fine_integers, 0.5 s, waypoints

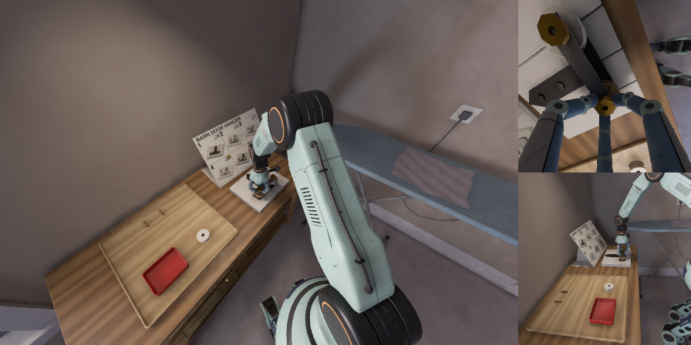R 507 -38 80, -1 0 -100, -82 57 0, 24, tips 0 -19 146, 18 10 146, -17 10 146. Base. Camera 43 177 790, 60 -27 -75, -42 -91 0
50667,-3842,8004,14505,-27781,-15,2350,0,-1915,14622,1762,1040,14621,-1693,997,14577,0,0,0

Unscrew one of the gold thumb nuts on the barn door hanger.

50652,-3839,8023,14375,-27849,-61,3459,0,-2496,14644,2137,1253,14667,-2117,1225,14616,-69,-40,1
